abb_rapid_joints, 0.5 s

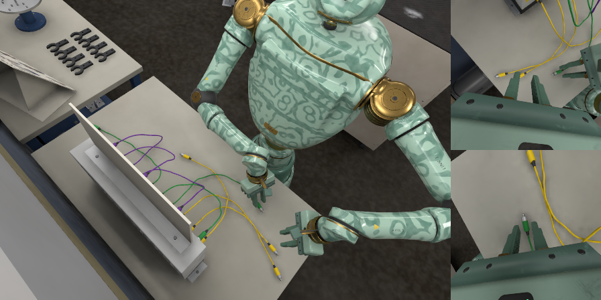R joints 47 3 -81 94 64 -86 35, 338 138 42, 12 40 -91, 96 -27 1, 25. L joints 64 73 -74 121 97 -70 17, 420 276 166, 27 -32 -91, -76 -65 1, 24. Torso joints 422. Base. Camera 715 209 982, -41 -28 -87, -69 72 9
T_ROB_R: MoveAbsJ [47.0,3.3,-81.0,93.9,63.8,-85.7,35.1], vmax, fine, tool0;
T_ROB_R: g_MoveTo 24.6;
T_ROB_L: MoveAbsJ [63.9,73.2,-73.5,120.8,97.3,-69.6,16.8], vmax, fine, tool0;
T_ROB_L: g_MoveTo 24.4;
Set_torso [422.4];
Set_base [0.0,0.0,0.0];

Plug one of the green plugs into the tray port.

T_ROB_R: MoveAbsJ [45.3,2.1,-82.0,88.7,61.1,-80.7,30.7], vmax, fine, tool0;
T_ROB_R: g_MoveTo 0.0;
T_ROB_L: MoveAbsJ [63.9,73.2,-73.5,120.8,97.3,-69.6,16.7], vmax, fine, tool0;
